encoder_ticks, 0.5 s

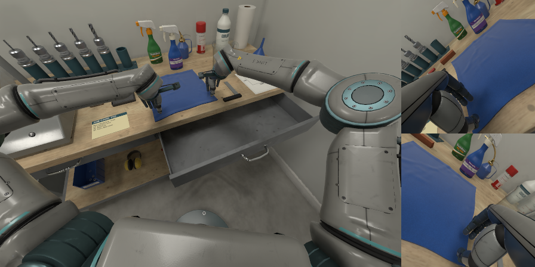R joints 119 13 57 70 91 54 -160, 675 15 198, 0 -1 -100, 94 34 0, 25, tips 15 28 122, 21 68 123, 4 68 123, -12 69 120, -27 70 108. L joints 135 57 53 119 45 95 -119, 532 231 202, 0 0 -100, -85 -52 0, 25, tips 15 -28 122, 21 -68 123, 4 -68 123, -12 -69 120, -28 -70 108. Torso joints 710. Camera 122 7 609, 58 6 -81, 10 -100 0
3403,2201,2695,2848,3084,2660,233,25,15,28,122,21,68,123,4,68,123,-12,69,120,-27,70,108,3587,2698,2653,3397,2564,3134,692,25,15,-28,122,21,-68,123,4,-68,123,-12,-69,120,-28,-70,108,710

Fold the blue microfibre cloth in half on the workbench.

3366,2213,2686,2869,3062,2608,260,26,15,27,122,21,68,123,4,69,123,-12,68,120,-27,70,108,3552,2704,2626,3418,2524,3109,754,27,15,-27,122,21,-68,123,4,-68,123,-12,-70,120,-28,-70,108,710
